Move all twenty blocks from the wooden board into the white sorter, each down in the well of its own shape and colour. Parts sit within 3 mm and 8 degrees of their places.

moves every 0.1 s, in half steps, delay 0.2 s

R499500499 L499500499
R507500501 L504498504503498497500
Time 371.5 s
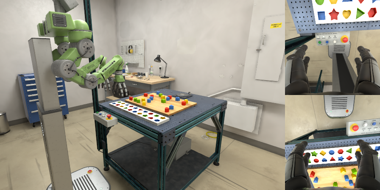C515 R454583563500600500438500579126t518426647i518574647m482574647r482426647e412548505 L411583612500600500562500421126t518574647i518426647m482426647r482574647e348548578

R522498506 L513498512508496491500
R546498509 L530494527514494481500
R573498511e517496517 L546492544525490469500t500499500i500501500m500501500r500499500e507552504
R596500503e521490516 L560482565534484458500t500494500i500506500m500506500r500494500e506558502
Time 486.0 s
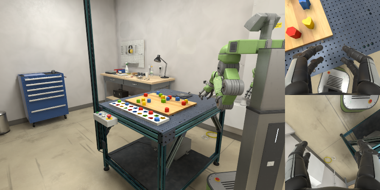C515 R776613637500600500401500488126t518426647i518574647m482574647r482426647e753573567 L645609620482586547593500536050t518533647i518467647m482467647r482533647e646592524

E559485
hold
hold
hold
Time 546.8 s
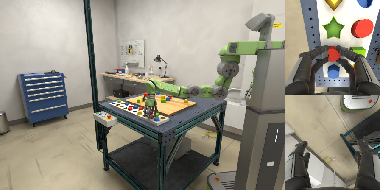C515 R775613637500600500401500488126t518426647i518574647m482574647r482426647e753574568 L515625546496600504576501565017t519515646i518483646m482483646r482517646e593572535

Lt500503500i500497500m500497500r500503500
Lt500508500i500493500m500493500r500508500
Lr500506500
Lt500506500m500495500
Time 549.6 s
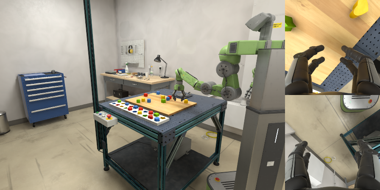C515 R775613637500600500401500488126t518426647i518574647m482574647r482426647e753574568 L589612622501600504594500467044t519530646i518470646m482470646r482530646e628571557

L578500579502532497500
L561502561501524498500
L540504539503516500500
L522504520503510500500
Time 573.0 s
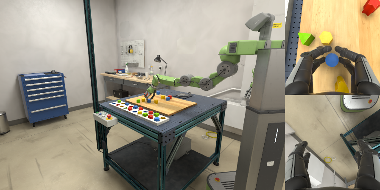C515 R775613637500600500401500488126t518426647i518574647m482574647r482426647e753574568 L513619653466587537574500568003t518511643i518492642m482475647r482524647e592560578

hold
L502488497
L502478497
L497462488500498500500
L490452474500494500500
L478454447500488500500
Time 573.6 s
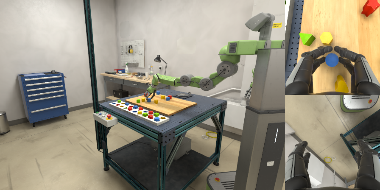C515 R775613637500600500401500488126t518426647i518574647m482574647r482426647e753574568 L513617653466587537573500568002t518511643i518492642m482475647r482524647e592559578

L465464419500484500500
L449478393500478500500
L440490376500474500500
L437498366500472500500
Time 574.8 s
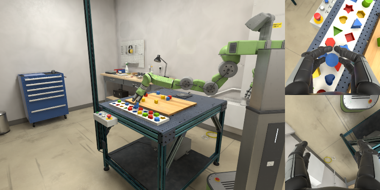C515 R775613637500600500401500488126t518426647i518574647m482574647r482426647e753574568 L481612588453587517533500594002t518511643i518492642m482475647r482524647e583562551

L501514493500498500500
L502506497
L503500500
hold
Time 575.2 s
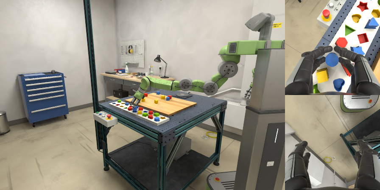C515 R775613637500600500401500488126t518426647i518574647m482574647r482426647e753574568 L479616583452587515530499595002t518511643i518492642m482475647r482524647e582563550

hold
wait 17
L501498498
L501502498
L501506498
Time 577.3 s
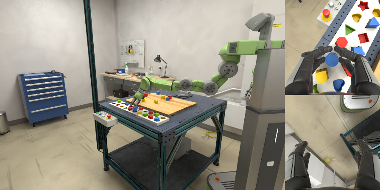C515 R775613637500600500401500488126t518426647i518574647m482574647r482426647e753574568 L479616584452587515530500595002t518511643i518492642m482475647r482524647e582563550

L503508500
L503508500
L504510498
L502510497
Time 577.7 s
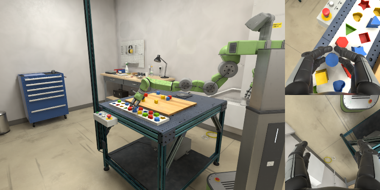C515 R775613637500600500401500488126t518426647i518574647m482574647r482426647e753574568 L479618584452587515530500595002t518511643i518492642m482475647r482524647e582563550

L501510498t500504501i500496501m500513496r500487496
L501510498t500510503i500488504m500506499r500495499
L503510500t500513504i500483505m500501500r500501500
L504506498t500510503m500501500r500502500
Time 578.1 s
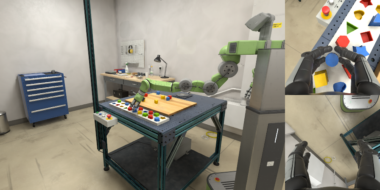C515 R775613637500600500401500488126t518426647i518574647m482574647r482426647e753574568 L479621584452587515530500595007t518513643i518490642m482474647r482524647e582564550

L503502500499500502500m500501500
Lt500502500i500497500
hold
Lr500499499
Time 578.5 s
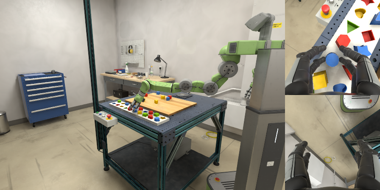C515 R775613637500600500401500488126t518426647i518574647m482574647r482426647e753574568 L479623584452586515530500595033t518525647i518476647m482474647r482527647e582565550

Lr500498499
Lm500502499
L502496497t500506500i500494500m500496499r500504500
Lt500508500i500492500m500492499r500508500
hold
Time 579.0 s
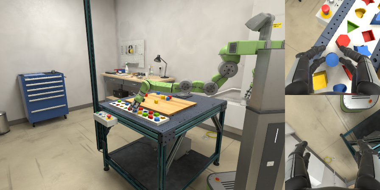C515 R775613637500600500401500488126t518426647i518574647m482574647r482426647e753574568 L479623584452586515530500595035t518525647i518475647m482474647r482526646e582565550

Lm500496500r500504500e496518502
Lr500501500e496518502
hold
L501492498
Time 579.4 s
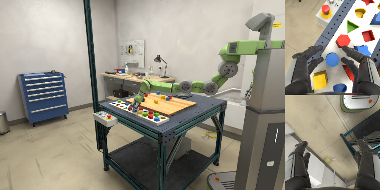C515 R775613637500600500401500488126t518426647i518574647m482574647r482426647e753574568 L479622584452586515530500595050t518533647i518467647m482467646r482533646e582566550

L501482498
L504468501
L508454503
L513448516500504500500t500499500i500502500m500501500r500499500
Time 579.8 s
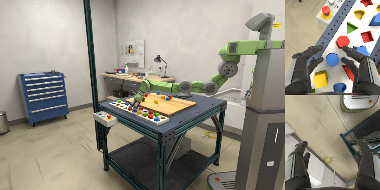C515 R775613637500600500401500488126t518426647i518574647m482574647r482426647e753574568 L479620584452586515530500595050t518533647i518467647m482467646r482533646e582566550

L527454534500510500500t500495499i500507499m500507499r500493499
L545470559501514498500t500498500i500502500m500502501r500498500
L564486584501518498500t500497500i500504500m500504500r500496500
L576494601500524500500t500501500i500499500m500499500r500501500
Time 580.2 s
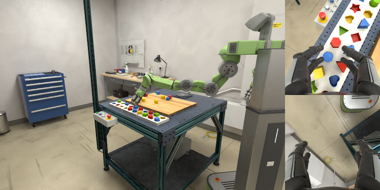C515 R775613637500600500401500488126t518426647i518574647m482574647r482426647e753574568 L483611589452586517534500594044t518530646i518471646m482470646r482530646e584563551

L580498609500526500500i500499500m500499500r500501500
L583498611500526500500t500501500
L583498611501528498500
L581498610501528498500
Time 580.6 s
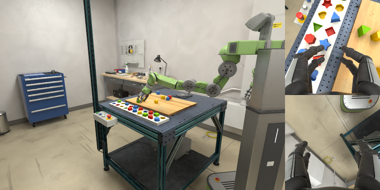C515 R775613637500600500401500488126t518426647i518574647m482574647r482426647e753574568 L501610614456586526552501586044t518531646i518470646m482470646r482530646e594566560

L583498611501526498500
L583498611500526500500
L583496611500528500500
L583496611501528498500
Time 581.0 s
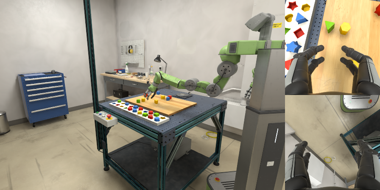C515 R775613637500600500401500488126t518426647i518574647m482574647r482426647e753574568 L516610635462586533565500576045t518531646i518470646m482469646r482530646e599566566

L583498611501526498500
L581498610501526498500
L583496611501528498500
L577496602502526501500
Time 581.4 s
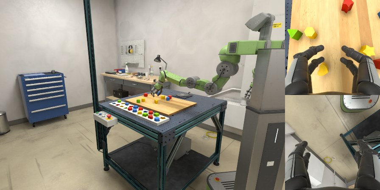C515 R775613637500600500401500488126t518426647i518574647m482574647r482426647e753574568 L536610663470587540581500559045t518531646i518470646m482469646r482530646e604562579

L569498590502522501500
L554502568501516498500
L535504543501512498500
L517504521
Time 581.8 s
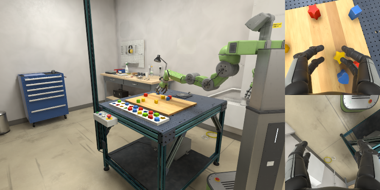C515 R775613638500600500401500488126t518426647i518574647m482574647r482426647e753574567 L550610681477587544589500546045t518531646i518470646m482469646r482530646e607558588

L508502506
hold
L501498496
hold
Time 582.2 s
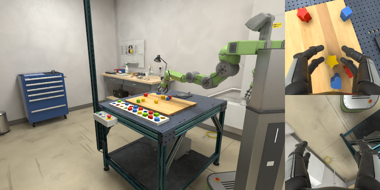C515 R775613637500600500401500488126t518426647i518574647m482574647r482426647e753574567 L553611686479587545590500543045t518531646i518470646m482469646r482530646e607556592

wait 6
L500498497
hold
hold
hold
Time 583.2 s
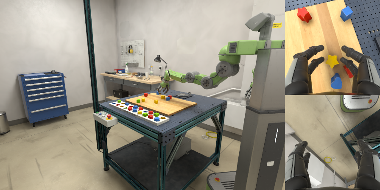C515 R775613637500600500401500488126t518426647i518574647m482574647r482426647e753574567 L553611686479587545590500543045t518531646i518470646m482469646r482530646e607556592

L504510498502502501500
L504522498500504503500
L504528495
L502522497
L502518497
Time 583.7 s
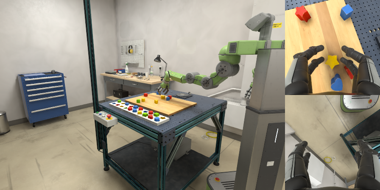C515 R775613637500600500401500488126t518426647i518574647m482574647r482426647e753574567 L553614686479587545591500542045t518531646i518470646m482469646r482530646e607557592

L501512498t500497500i500502500m500502500r500498500
L501506498t500492500i500508500m500508500r500492500
L501502498t500488500i500512500m500512500r500489500
Lt500488500i500512500m500512500r500489500
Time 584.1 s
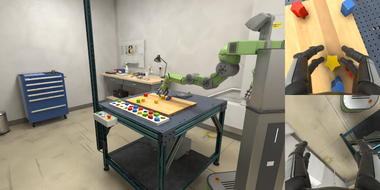C515 R775613637500600500401500488126t518426647i518574647m482574647r482426647e753574567 L553618686479587545591501541044t518530646i518470646m482470646r482530646e607559592

Lt500489500i500512500m500512500r500489500
Lt500500499i500501499m500503499r500498499
Lt500499498i500504497m500508496r500493496
Lt500496497i500508495m500514494r500486494
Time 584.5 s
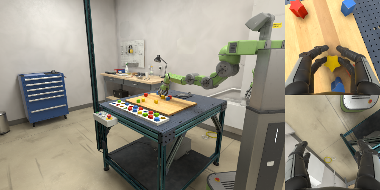C515 R775613637500600500401500488126t518426647i518574647m482574647r482426647e753574567 L553619686479586545591501541013t518514647i518485647m482479648r482521648e607559592

Lt500493497i500511495m500516494r500484494
Li500507497
Lt500498499i500503499
hold
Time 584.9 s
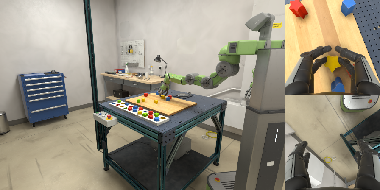C515 R775613638500600500401500488126t518426647i518574647m482574647r482426647e753574567 L553619686479587545591501541002t518510643i518493641m482480646r482521646e607559592

hold
L502486497
L502474494
L501460483500502500500
L499454466500504500500
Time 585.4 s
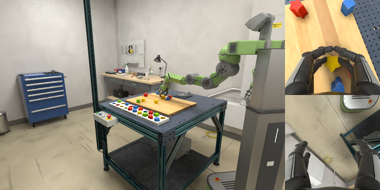C515 R775613638500600500401500488126t518426647i518574647m482574647r482426647e753574567 L553617686479586546591501542000t518510643i518494641m482480646r482521646e608559591

L495456435501508498500
L493466405501512498500
L489482379498516499500
L485494364498518499500
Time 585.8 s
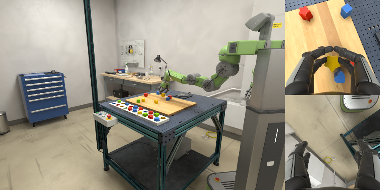C515 R775613638500600500401500488126t518426647i518574647m482574647r482426647e753574567 L552609676481586547593500538000t518510643i518494641m482480646r482521646e609562581

L486500354498520499500
L487500355498520499500
L487500355498520499500
L487500355497520498500
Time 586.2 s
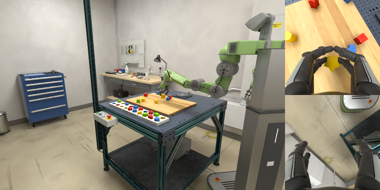C515 R775613637500600500401500488126t518426647i518574647m482574647r482426647e753574568 L550607652486586549596501527000t518510643i518494641m482480646r482521646e611568566

L486500354497520498500
L486500354498520499500
L486502354498520499500
L486502354497520498500
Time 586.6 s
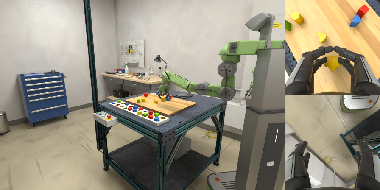C515 R775613637500600500401500488126t518426647i518574647m482574647r482426647e753574568 L547607621493586550599501513000t518510643i518494641m482480646r482521646e615571549

L487506352497520498500
L488510353498520499500
L486516354498520499500
L486526356498520499500
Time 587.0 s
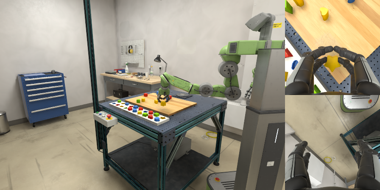C515 R775613637500600500401500488126t518426647i518574647m482574647r482426647e753574568 L544608587501586551600500498000t518510643i518494641m482480646r482521646e616571536

L489530369498518499500
L491530389498514499500
L494524421498510499500
L497516452498508499500
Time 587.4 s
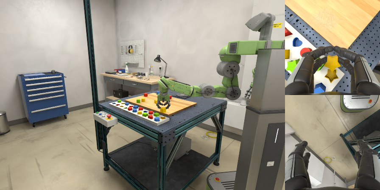C515 R775613637500600500401500488126t518426647i518574647m482574647r482426647e753574568 L541612562507586550599500486000t518510643i518494641m482480646r482521646e613571529

L500508477
hold
hold
hold
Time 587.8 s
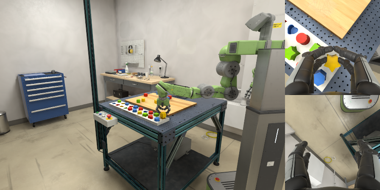C515 R775613637500600500401500488126t518426647i518574647m482574647r482426647e753574568 L540616550511586550598499480000t518510643i518494641m482480646r482521646e610570526

hold
hold
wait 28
L498500499499498502500
L497502500
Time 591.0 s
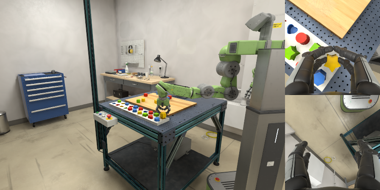C515 R775613637500600500401500488126t518426647i518574647m482574647r482426647e753574568 L540616550511586549598499480000t518510643i518494641m482480646r482521646e610570526

L498504499
L501504498
L501506498
L501508498
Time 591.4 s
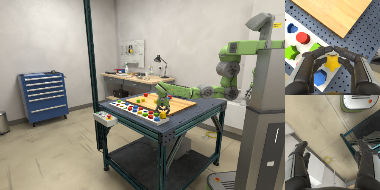C515 R775613637500600500401500488126t518426647i518574647m482574647r482426647e753574568 L540617550510587549598500481000t518510643i518494641m482480646r482521646e610571526

L501508498
L501510498
L501512498t500503501i500497502m500511496r500488497
L502512497t500507503i500490504m500505499r500494499
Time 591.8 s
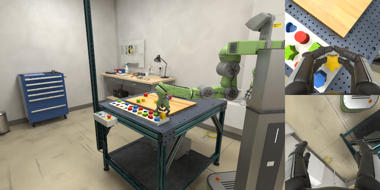C515 R775613637500600500401500488126t518426647i518574647m482574647r482426647e753574568 L540619550510587549598500481000t518510643i518494641m482480646r482521646e610572526

L502510497t500510504i500487505m500501500r500499501
L501508498i500489504m500500501
Lm500501500e503518500
Lr500497499e503516500
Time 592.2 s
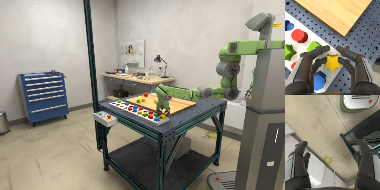C515 R775613637500600500401500488126t518426647i518574647m482574647r482426647e753574568 L540622550510587549598500481020t518519646i518483646m482479647r482522647e610574526

Li500499500r500497499
Lr500496499
Lt500503500i500497500m500500499r500499499
Lt500508500i500492500m500494499r500505499
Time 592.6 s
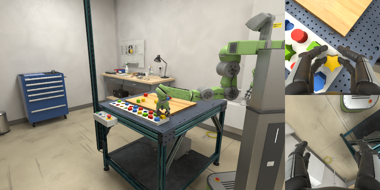C515 R775613637500600500401500488126t518426647i518574647m482574647r482426647e753574568 L540622550510587549598500481024t518520647i518480647m482478647r482522647e610575526

Lt500510500i500490500m500490499r500509499
Lr500509500
Lm500496500r500505500
hold
hold
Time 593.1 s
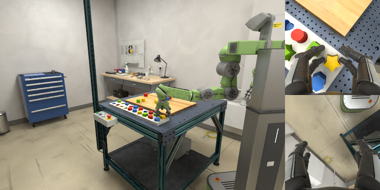C515 R775613637500600500401500488126t518426647i518574647m482574647r482426647e753574568 L540622550510587549598500481042t518530647i518471647m482470646r482529646e610575526

L501488498
L501476498
L503462502
L505452509
L509454527496500502500
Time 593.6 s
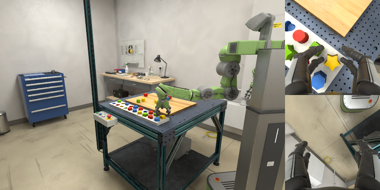C515 R775613637500600500401500488126t518426647i518574647m482574647r482426647e753574568 L540620550510587549598500481045t518531647i518470647m482469646r482530646e610574526

L513464554493502502500
L521478586492504501500
L526492609489504501500
L529500622488502503500
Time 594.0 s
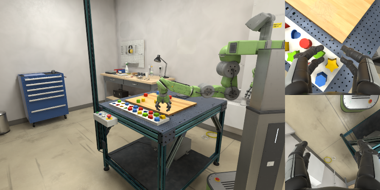C515 R775613637500600500401500488126t518426647i518574647m482574647r482426647e753574568 L542611559509589545598501480045t518531647i518470647m482469646r482530646e612569531

L531500629486504504500
L531502629486504504500
L531500629488504503500
L530500630488504503500
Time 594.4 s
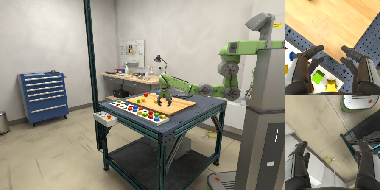C515 R775613638500600500401500488126t518426647i518574647m482574647r482426647e753574568 L547611582508593537597500478045t518531647i518470647m482469646r482530646e614570538

L530500630488504506500
L530500630488502506500
L531498629489502504500
L530498630486504504500
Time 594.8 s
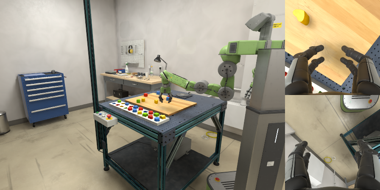C515 R775613637500600500401500488126t518426647i518574647m482574647r482426647e753574568 L553612610507596526597500475045t518531647i518470647m482469646r482531646e612568552

L528498629488504506500
L530498630488502506500
L530498626488502506500
L526496612491504505500
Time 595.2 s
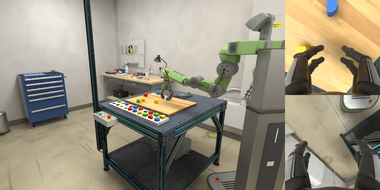C515 R775613638500600500401500488126t518426647i518574647m482574647r482426647e753574568 L560612641505599514596500472045t518531647i518470647m482469646r482531646e607558577

L521498596493504505500
L515500565496502505500
L509502537498500503500
L503502515
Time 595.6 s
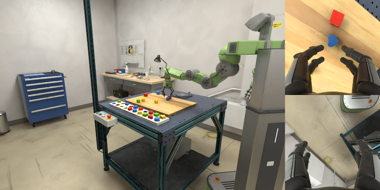C515 R775613638500600500401500488126t518426647i518574647m482574647r482426647e753574567 L565613662503600506595499470045t518531647i518470647m482469646r482531646e605549593

hold
hold
L500498497
Le500538497
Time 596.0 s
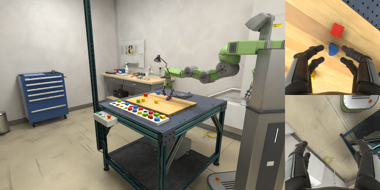C515 R775613637500600500401500488126t518426647i518574647m482574647r482426647e753574567 L566613667501600504595500470045t518531647i518470647m482469646r482531646e605545598

hold
L501498496
hold
hold
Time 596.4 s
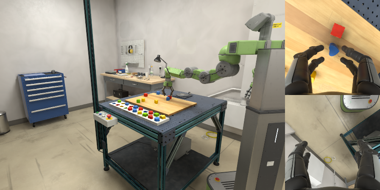C515 R775613638500600500401500488126t518426647i518574647m482574647r482426647e753574567 L566613667501600505595500470045t518531647i518470647m482469646r482531646e605546598

hold
L504512495
L504524495
L502530494
L501524496
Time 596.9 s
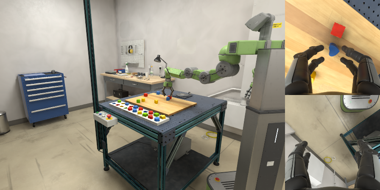C515 R775613637500600500401500488126t518426647i518574647m482574647r482426647e753574567 L566616667501600505595500470045t518531647i518470647m482469646r482531646e605548598

L502518497
L501512498t500497500i500503500m500502501r500498501
Lt500491500i500509500m500508501r500492501e501532498
L502502497t500487500i500512500m500512500r500488500
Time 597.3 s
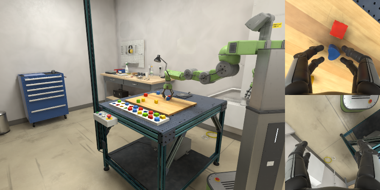C515 R775613637500600500401500488126t518426647i518574647m482574647r482426647e753574567 L566621667501600505595500470044t518530647i518470647m482470646r482530646e605550598

Lt500489500i500511500m500512500r500488500e501522496
L502498497t500496498i500506498m500507498r500493498
Lt500498500i500502500m500502500r500498500
Lt500498500i500502500m500502500r500498500
